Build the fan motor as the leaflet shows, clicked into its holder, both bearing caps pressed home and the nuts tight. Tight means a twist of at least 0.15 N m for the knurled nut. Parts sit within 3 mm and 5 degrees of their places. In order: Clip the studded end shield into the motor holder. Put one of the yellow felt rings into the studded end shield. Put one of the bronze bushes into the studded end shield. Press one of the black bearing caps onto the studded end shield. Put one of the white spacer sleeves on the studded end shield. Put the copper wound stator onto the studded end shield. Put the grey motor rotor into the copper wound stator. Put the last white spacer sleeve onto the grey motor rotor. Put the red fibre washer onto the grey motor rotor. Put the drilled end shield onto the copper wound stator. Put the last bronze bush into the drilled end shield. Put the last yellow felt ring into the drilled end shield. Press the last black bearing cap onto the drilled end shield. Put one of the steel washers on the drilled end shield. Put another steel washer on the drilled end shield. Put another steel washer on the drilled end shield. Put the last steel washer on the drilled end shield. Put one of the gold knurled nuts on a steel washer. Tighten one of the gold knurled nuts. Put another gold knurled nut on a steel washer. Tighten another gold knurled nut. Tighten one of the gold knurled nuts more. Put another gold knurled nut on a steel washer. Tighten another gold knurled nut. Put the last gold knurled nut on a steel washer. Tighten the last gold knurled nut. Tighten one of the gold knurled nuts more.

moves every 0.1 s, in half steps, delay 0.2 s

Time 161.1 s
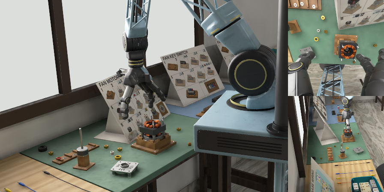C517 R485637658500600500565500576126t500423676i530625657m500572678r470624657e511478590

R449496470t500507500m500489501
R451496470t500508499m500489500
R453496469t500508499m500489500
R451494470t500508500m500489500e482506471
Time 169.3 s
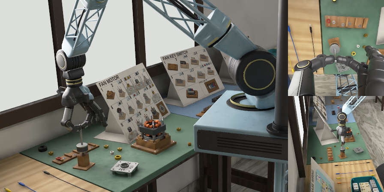C517 R433642626503600503565496575002t500485657i530596676m500510660r470595676e488492563

R501466502
R501466502
R500466500
R499466498
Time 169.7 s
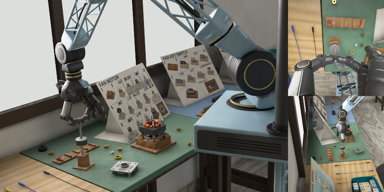C517 R433636626503600503565496575002t500485657i530596676m500510660r470595676e491489562

R500466500
R500468500
R502470499
R500478500
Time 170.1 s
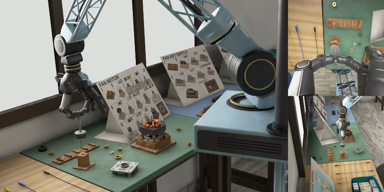C517 R433629626503600503565496575002t500485657i530596676m500510660r470595676e494486561

R500484500
R500490500
hold
hold
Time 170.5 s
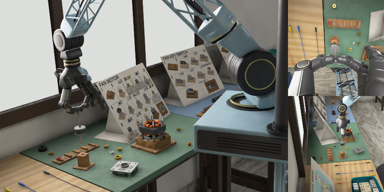C517 R433625626503600503565496575002t500485657i530596676m500510660r470595676e496484560

hold
hold
R512494508
R525490517
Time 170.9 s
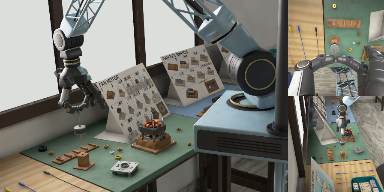C517 R433625626503600503565496576002t500485657i530596676m500510660r470595676e496484560

R541486527
R552482533
R558482535502500499500
R556480536
